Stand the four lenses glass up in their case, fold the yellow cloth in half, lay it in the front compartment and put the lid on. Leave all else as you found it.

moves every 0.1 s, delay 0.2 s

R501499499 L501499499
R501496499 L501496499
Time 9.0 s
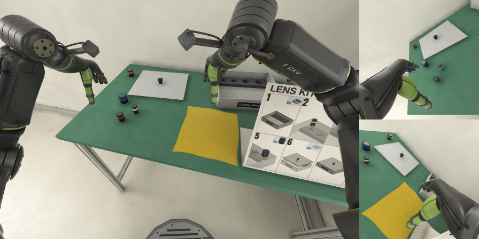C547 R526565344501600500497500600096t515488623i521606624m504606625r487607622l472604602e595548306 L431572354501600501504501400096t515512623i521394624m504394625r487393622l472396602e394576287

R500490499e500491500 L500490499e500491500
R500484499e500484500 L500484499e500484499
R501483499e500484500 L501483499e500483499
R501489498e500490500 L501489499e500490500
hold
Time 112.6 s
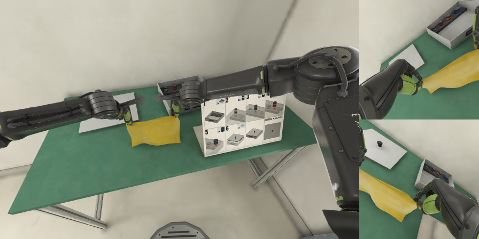C547 R497616364490599497475500597000t510544622i522548624m506545563r490543556l478542551e572536312 L449614352510600501526498403000t514456622i516441624m506455563r490457556l478458551e387557284

R503483512500504500500 L502483519500504500500
R503483515500505500500 L502483524500505500500t502489496
R503483516500505500500 L501483525501505500500e509491510
R503484515500505500500 L501483523501505500500
R503485512500504500500 L501484520500504500500
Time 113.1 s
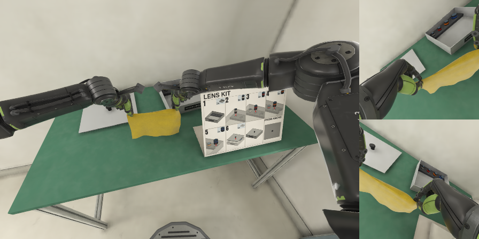C547 R498608371490599497482501598000t510544622i522548624m506545563r490543556l478542551e570533312 L450607362510600500518498402000t514456622i516440625m506455563r490457556l478458551e390554288

R503488509500503500500 L502488515500503500500i502514495
R502493505 L501493508501502500500
hold
L500498499
hold
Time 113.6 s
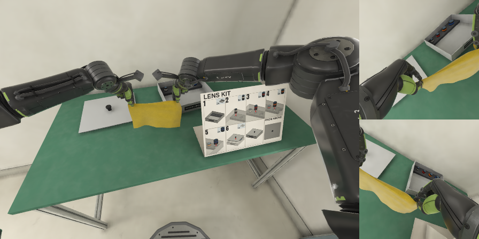C547 R498604376490599498487501599000t510544622i522548624m506545563r490543556l478542551e568532312 L450602370510600500513498401000t514456622i516440625m506455563r490457556l478458551e393552290

hold
hold
R502499499
R503499499 L501499499
hold
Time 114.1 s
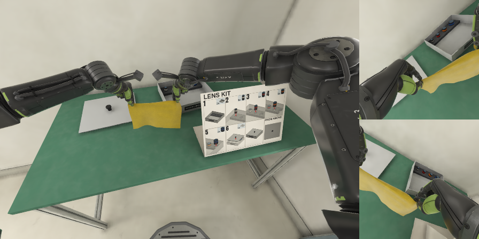C547 R498604376490599498487501599000t510544622i522548624m506545563r490543556l478542551e568532312 L450602370510600500513499401000t514456622i516440625m506455563r490457556l478458551e393552290

hold
hold
hold
hold
hold
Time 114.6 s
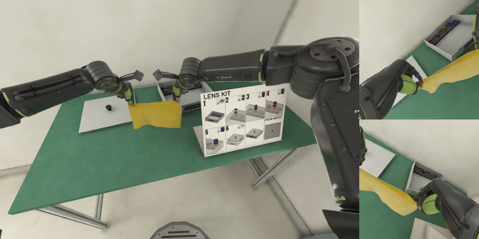C547 R499604376490599498487501599000t509544622i522548624m506545563r490543556l478542551e568532312 L450602370510600500513499401000t514456622i516440625m506455563r490457556l478458551e393552291

hold
hold
B503498501
B509493504
B517487509
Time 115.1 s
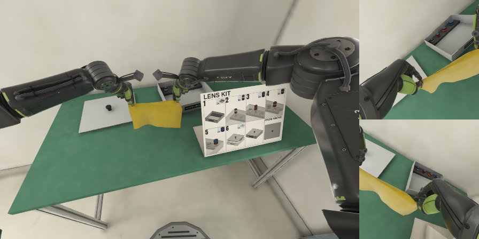C547 R499604376490599498487501599000t509545622i522548624m506545563r490543556l478542551e569532312 L450602370510600500513499401000t514456622i516440625m506455563r490457556l478458551e393552291

B525481513
B533476515
B539471518
B543467521
B547465523
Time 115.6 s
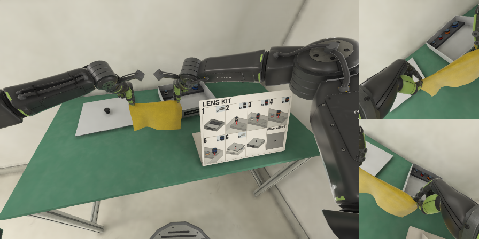C547 R499604377490599498487501599000t509545622i522548624m506545563r490543556l478542551e569533313 L450602371510600500513499401000t514456622i516440625m506455563r490457556l478458551e394552292

B550463524
B551462525
B551463525
B550464524
B546466522
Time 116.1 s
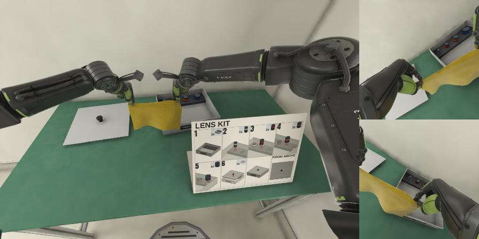C547 R499604376490599498487501599000t509545622i522548624m506545563r490543556l478542551e567532308 L450602370510600500513499401000t514456622i516440625m506455563r490457556l478458551e391552289

B542469520
B536473517
B530478515
B523483511
B515489507
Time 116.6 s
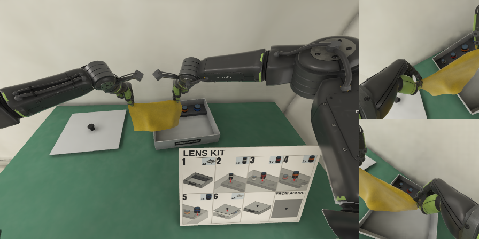C547 R498604376490599497487501599000t509545622i522548624m506545563r490543556l478542551e567532309 L450602369510600500513499401000t514456622i516440625m506455563r490457556l478458551e391552288

B506495503
hold
hold
hold
hold
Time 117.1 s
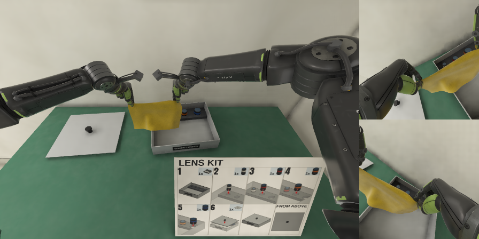C547 R499604375490599498487501599000t509545622i522548624m506545563r490543556l478542551e568532311 L450602369510600500513499401000t514456622i516440625m506455563r490457556l478458551e392552290

hold
hold
hold
hold
hold
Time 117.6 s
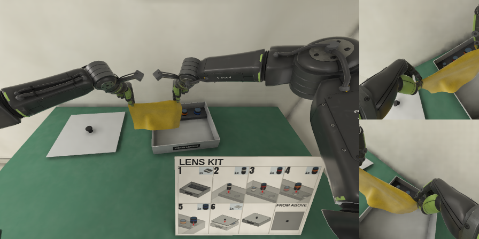C547 R499604376490599498487501599000t509545622i522548624m506545563r490543556l478542551e568532311 L450602370510600500513499401000t514456622i516440625m506455563r490457556l478458551e392552290

hold
hold
hold
L501499499
hold
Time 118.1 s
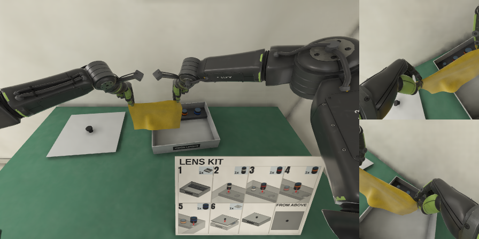C547 R499604376490599498487501599000t509545622i522548624m506545563r490543556l478542551e568532312 L450602370510600500513499401000t514456622i516440625m506455563r490457556l478458551e393552290

hold
hold
hold
R501499499
hold
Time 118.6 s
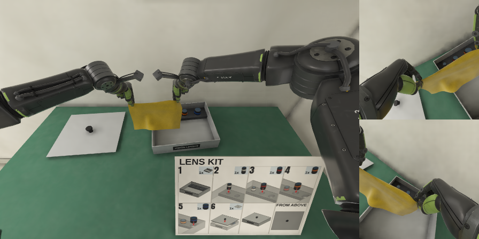C547 R499604376490599498487501599000t509545622i522548624m506545563r490543556l478542551e568532312 L450602370510600500513499401000t514456622i516440625m506455563r490457556l478458551e393552291

hold
hold
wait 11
R511499488 L510499488
R521499477 L520499477
R529498468 L528498468
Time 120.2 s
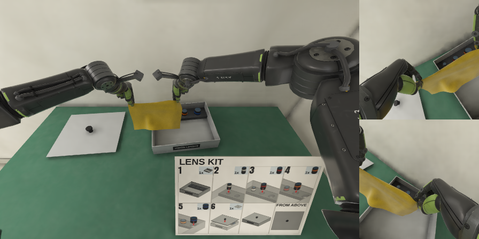C547 R499604376490599498487501599000t509545622i522548624m506545563r490543556l478542551e568532312 L450602370510600500513499401000t514456622i516440625m506455563r490457556l478458551e393552291

R532498463 L532498463
R534499461 L533498461
R534500461 L532499462e510498509
R533500462 L532499463e512497511
R533500462 L533499462e518498514
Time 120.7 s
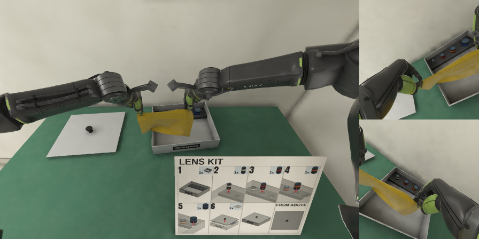C547 R514604358489599498487500599000t509545622i522548624m506545563r490543556l478542551e590527303 L466602351510599501513499401000t514456622i516440625m506455563r490457556l478458551e395552293

R534500461499501499500 L533499461e520500516
R533501463 L532501464e523502517
R527510475 L526510476
R520520491e519523491 L519521491499501500500
R508526514 L507526514
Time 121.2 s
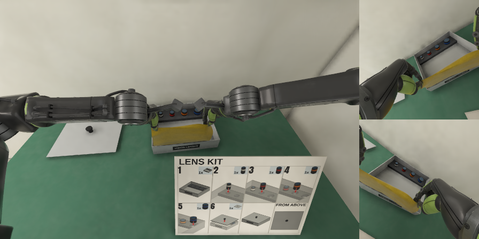C547 R532604338490599498488501599000t509545622i522548624m506545563r490543556l478542551e608529291 L483603332510599501513499401000t514456622i516440625m506455563r490457556l478458551e405553301

R498527533 L497528533
R493525542 L491526542500500500500e502510500
R492522543501500500500 L491523543e503508501
R494521540 L492523541e506510502
R495522537 L493524538
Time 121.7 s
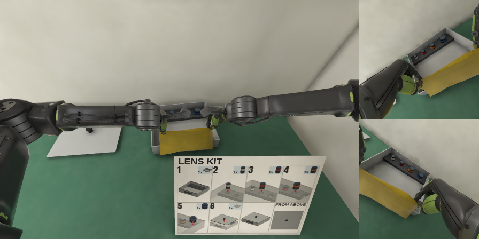C547 R534619351490599497488502599000t509545622i522548624m506545563r490543556l478542551e603539298 L485617344510600499513498401000t514456622i516440625m506455563r490457556l478458551e409560302

R495523535 L494524535
R495524533 L493526533
R495524530 L493525531
R495523526 L494524527
R496521521 L494523522e514510504
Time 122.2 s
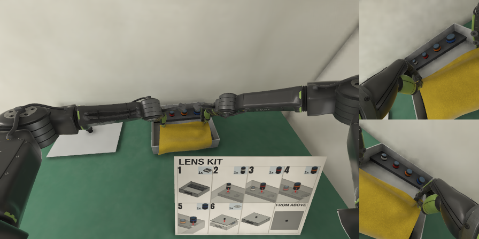C547 R532631369490599497488502599000t509545622i522548624m506545563r490543556l478542551e593546305 L483629362510600499513498401000t514456622i516440625m506455563r490457556l478458551e413565303

R497520516 L495522517
R498518512 L496519512
R498516508 L496517509
R498509504 L497510505
hold
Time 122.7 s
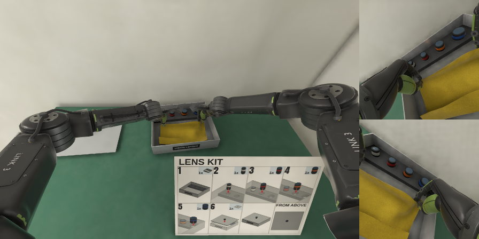C547 R530644380490599497488502599000t509545622i522548624m506545563r490543556l478542551e584555310 L482642373510599499513498401000t514456622i516440625m506455563r490457556l478458551e419571304

R500498499
hold
hold
hold
hold
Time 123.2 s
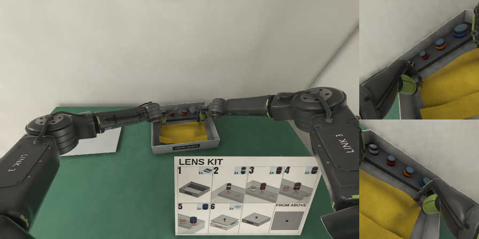C547 R530646381490599498488501599000t509545622i522548624m506545563r490543556l478542551e582557310 L481644375510600500512499401000t514456622i516440625m506455563r490457556l478458551e421573304

R500497498 L499497498
R500490495 L499489495
R501480490 L500480491
R502471484e512478495 L501471485
R502466479 L501466480
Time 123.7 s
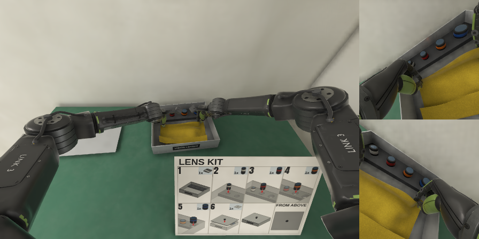C547 R530644380490600498488501599000t509545622i522548624m506545563r490543556l478542551e585554309 L481642374510600500513499401000t514456622i516440625m506455563r490457556l478458551e419571304

R503464475 L502464476
R504466472 L503466472e487480498
R504467469 L504467470
R504470467 L504470467
R504474466 L504474466
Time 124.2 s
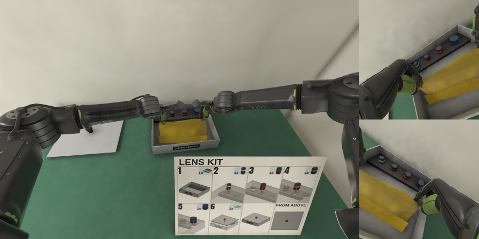C547 R531626368490599499488500599000t509545622i522548624m506545563r490543556l478542551e596541303 L482624362510599501513500401000t514456622i516440625m506455563r490457556l478458551e411561303

R504480467 L503479468
R504485472 L503484473
R503489479 L502489480
R502494489 L501494489
R500498496
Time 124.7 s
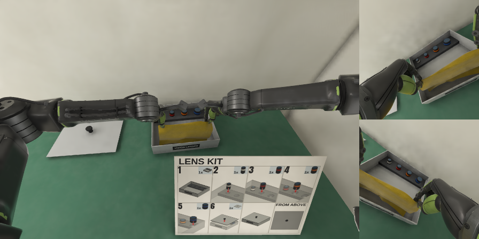C547 R533615352490599499488500599000t509545622i522548624m506545563r490543556l478542551e605536296 L484613346510599501513499401000t514456622i516440625m506455563r490457556l478458551e408557302

Re498497501
hold
hold
R500499499
hold
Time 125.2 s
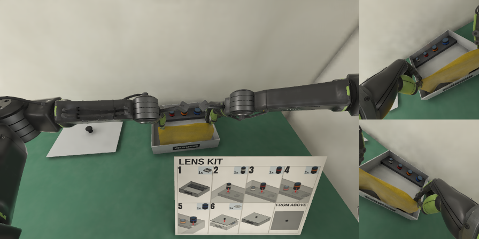C547 R533614351490599498488501599000t509545622i522548624m506545563r490543556l478542551e605535296 L485612344510600500513499401000t514456622i516440625m506455563r490457556l478458551e408557302

hold
hold
hold
hold
hold
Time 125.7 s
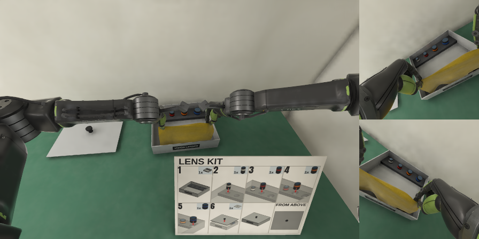C547 R533614351490599498488501599000t509545622i522548624m506545563r490543556l478542551e605535296 L485612345510600500513499401000t514456622i516440625m506455563r490457556l478458551e408557302

hold
hold
R501501489 L500501489e500498500
R503504481 L502504481
R503507482 L502506482
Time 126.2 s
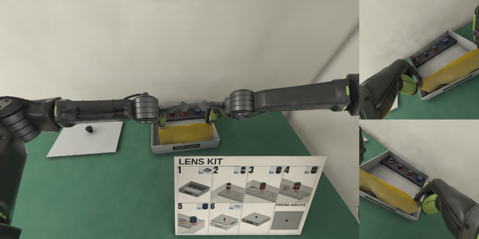C547 R533614350490599498488501599000t509545622i522548624m506545563r490543556l478542551e605535295 L485612344510600500513499401000t514456622i516440625m506455563r490457556l478458551e407557302

R502509489 L501509488
R500511500 L499511500
R498511509 L497512510
R497512514 L497512514
R497512517500499500500 L497512516
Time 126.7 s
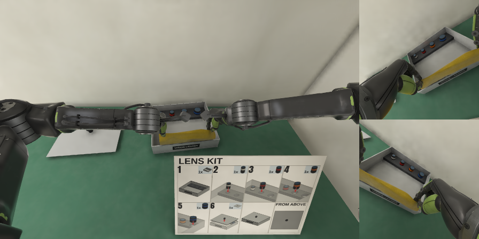C547 R534618345490599498488501599000t509545622i522548624m506545563r490543556l478542551e607538295 L485616339510600500513499401000t514456622i516440625m506455563r490457556l478458551e407559302

R497514521 L496515521
R497517524 L495518525
R496518527e481509515 L495518527e507505503
R496517528 L495518527
R496517527 L495518527
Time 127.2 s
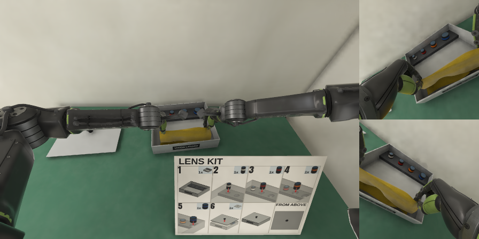C547 R533628357490599497487501599000t509545622i522548624m506545563r490543556l478542551e599543302 L484626351510600499512498401000t514456622i516440625m506455563r490457556l478458551e410564302

R496518527 L495519527
R496518527 L495518527
R496518527 L495518526
R496516524 L496517524
R497514521 L496515521
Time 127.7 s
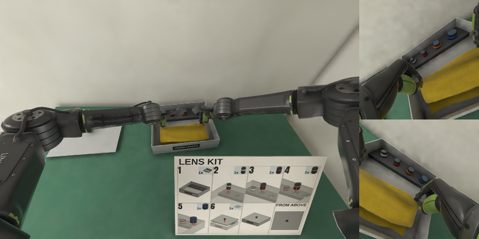C547 R531638372490599497487502599000t509545622i522548624m506545563r490543556l478542551e588550308 L482636366510600499512498401000t514456622i516440625m506455563r490457556l478458551e416569304

R498513518e486521505 L496513518e514506504
R498511514 L497511515e512504503
R499506508 L498506508
hold
L499498500
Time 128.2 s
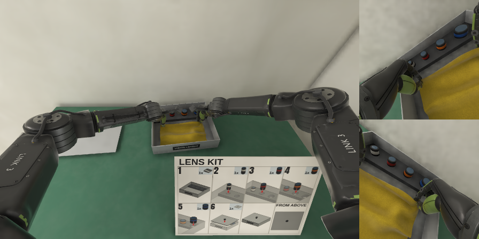C547 R529646382490599497487502599000t509545622i522548624m506545563r490543556l478542551e581558310 L481644376510600499512498401000t514456622i516440625m506455563r490457556l478458551e421572305

hold
hold
R501487495 L500486496
R502473491500501500500 L501473492
R502463488 L501463489
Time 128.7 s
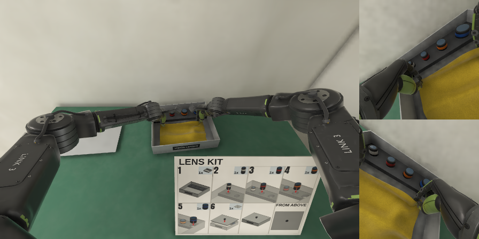C547 R529646382490599497487501599000t509545622i522548624m506545563r490543556l478542551e583557310 L481644376510600500512499401000t514456622i516440625m506455563r490457556l478458551e420571305

R502460485 L501460486e489478500
R502458483 L501459484
R502459482 L502460483
R503460481 L502460482
R503461479 L502461480
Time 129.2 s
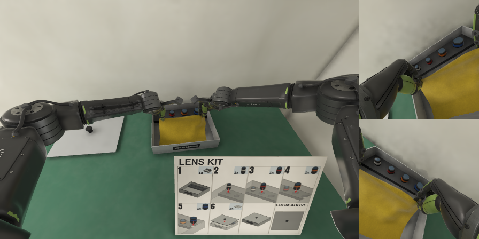C547 R530626376490599498488500599000t509545622i522548624m506545563r490543556l478542551e592543306 L481624369510600501513499401000t514456622i516440625m506455563r490457556l478458551e414561304

R503462477e513476487 L502462478e493479498
R503464475 L503463476e493479498
R504468470e506487492 L503468471e494483497
R504474466e517487483 L504474466e494486496
R506483461e518490481 L505483462e495490497
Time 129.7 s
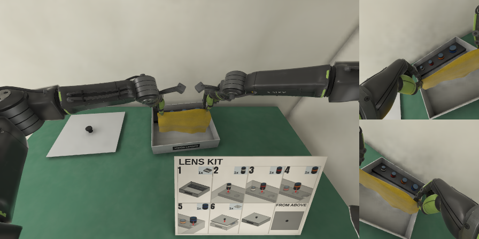C547 R532606364490599498488500599000t509545622i522548624m506545563r490543556l478542551e601532298 L483604358510599501513499401000t514456622i516440625m506455563r490457556l478458551e409551303

R506489458 L505489459
R506495457 L505494457
R505500458 L505499458
R504501464 L504501465
R504501472 L503501473
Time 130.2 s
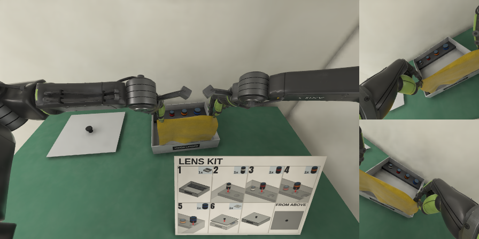C547 R535599343489599499488500599000t509545622i522548624m506545563r490543556l478542551e611529288 L486597337510599501513499401000t514456622i516440625m506455563r490457556l478458551e407547302

R502501484 L501501484e503498501
R500500494 L500500494
hold
hold
hold
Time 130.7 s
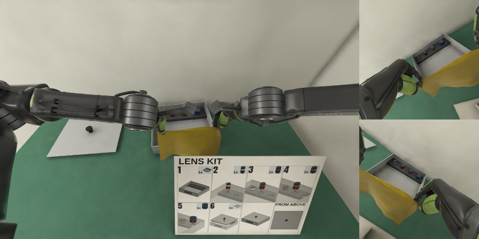C547 R536599334489599498488500599000t509545622i522548624m506545563r490543556l478542551e614530286 L487598327510600500513499401000t514456622i516440625m506455563r490457556l478458551e408547302

hold
hold
hold
hold
hold
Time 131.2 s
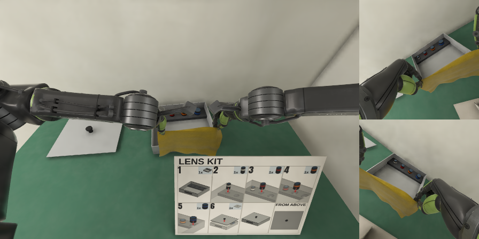C547 R536600333489599498488501599000t509545622i522548624m506545563r490543556l478542551e614530285 L487598327510600500513499401000t514456622i516440625m506455563r490457556l478458551e408547302

hold
hold
hold
R500511498 L499511497
R500523498 L499523497
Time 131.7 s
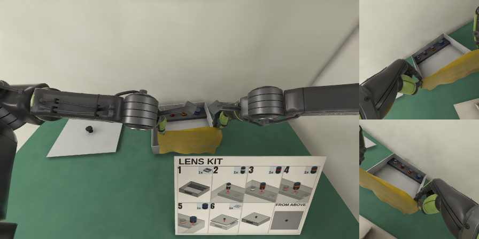C547 R536600333489599498488501599000t509545622i522548624m506545563r490543556l478542551e614530285 L487598327510600500513499401000t514456622i516440625m506455563r490457556l478458551e408547302

R498528505e494511511 L498528504
R497527514 L497527514
R496522523 L495522523
R496516529 L494516529e499505499
R495513531 L494514531
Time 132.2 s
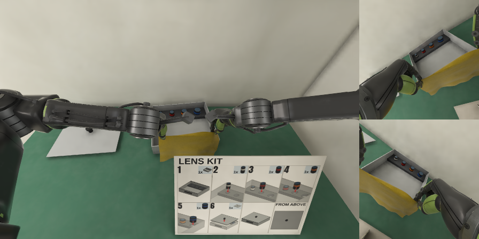C547 R535612337490599497488501599000t509545622i522548624m506545563r490543556l478542551e610536292 L486610331510600500513498401000t514456622i516440625m506455563r490457556l478458551e408555302

R495513531 L495513531
R496513529 L495513529
R497512526 L495512526
R497510521 L496511520
R498508516 L497509516
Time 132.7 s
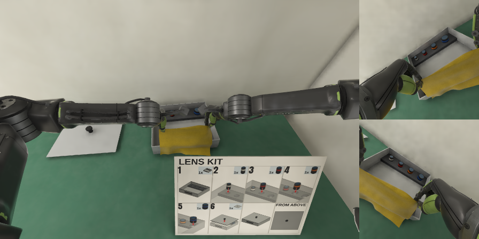C547 R533619353490599497488502599000t509545622i522548624m506545563r490543556l478542551e604539298 L484617346510600499513498401000t514456622i516440625m506455563r490457556l478458551e408557302

R498508513 L497508514
R498508513 L498507513e504501502
R498508513e488503508 L498508513
R498508513 L497508513
R498508513 L497509513
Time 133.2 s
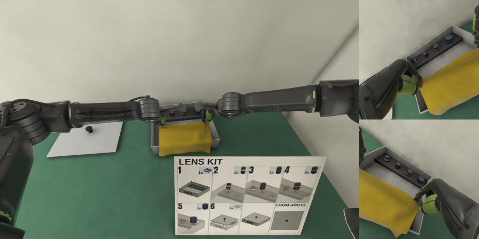C547 R532625362490599497488501599000t509545622i522548624m506545563r490543556l478542551e598542302 L483623356510600499512498401000t514456622i516440625m506455563r490457556l478458551e410560303

R498509512 L497508513
R498508512 L498509512
R498508512 L498509512
R498508512 L497508512
R498509512 L497508512
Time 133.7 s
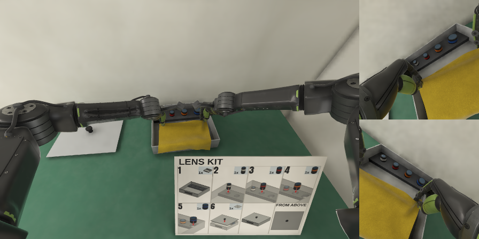C547 R531631370490599497488501599000t509545622i522548624m506545563r490543556l478542551e592546306 L482629364510600500512498401000t514456622i516440625m506455563r490457556l478458551e414563304

R498508513 L498509512
R498508513 L498508513
R498508514 L497507514
R498507515 L498508515
R499510512 L498511512e512504504
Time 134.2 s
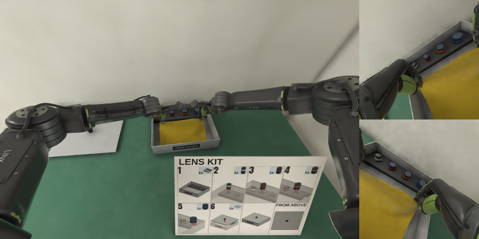C547 R530636378490599497488501599000t509545622i522548624m506545563r490543556l478542551e586550309 L481634372510600500513498401000t514456622i516440625m506455563r490457556l478458551e417566305

R499513508 L498513508
R499514505 L499513505
R500513503 L498514503
R500508500 L499508501
hold
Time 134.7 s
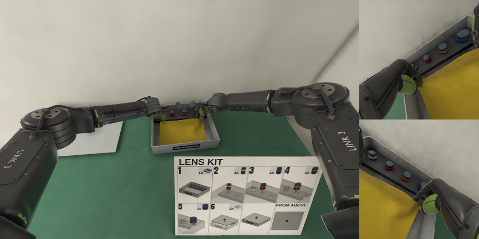C547 R529643384490599497488501599000t509545622i522548624m506545563r490543556l478542551e581555311 L480641377510600500513498401000t514456622i516440625m506455563r490457556l478458551e421569306

hold
hold
hold
R500498499t507507498i497490496m500500501 Lt502492497i502512496m500500501r500500501
R500497499t506496501i496500499m500499505r501498503l501499503 L499497499t502503500i501503498m500501505r500502503l501502502
R500496498t506484502i495514501m500501507r500499505l501497505 L499496499t501515502i500494500m500501510r500501505l500501504
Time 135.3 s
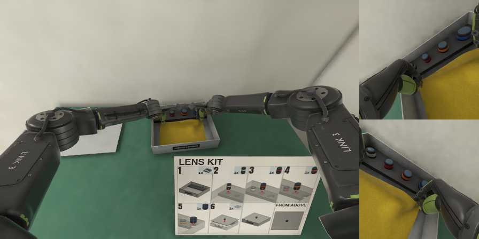C547 R529645384490599498488501599000t509545622i522548624m506545563r490543556l478542551e580557311 L480643378510600500513499401000t514456622i516440625m506455563r490457556l478458551e422570306

R500495498t508481503i497521501m500499510r500498506l500498504 L499495498t500519502i499490501m500500507r500502505l500502505
R500491496t508481502i495522501 L501491496t499517502m500500503r500501504l500501504
R500485494t502491501i497511501r500500502l500500502 L501485494t500508501m500500502r500500502l500500502
R500475490t500497500r500500502 L501475491m500500502r500500502l501500502
R501467486t499501500i500499500r500500502 L502467488r500500502
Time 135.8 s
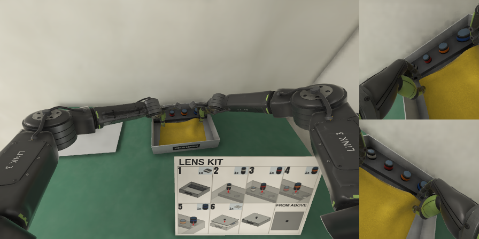C547 R530642383490599498488501599017t516524624i515569625m506543574r490540562l478539556e581555311 L480640377510600500513499401016t515474624i515432625m507456571r490459562l478461556e421569305

R502463483r500500502l501500502e514474493 L503463483m500500502r500500502l500500502e491481500
R502465480r500500502 L502465480r500500502l500500502e490479499
R502470480r500500502 L502470481
R502476484l500500501 L502476484
R501486491 L501486491
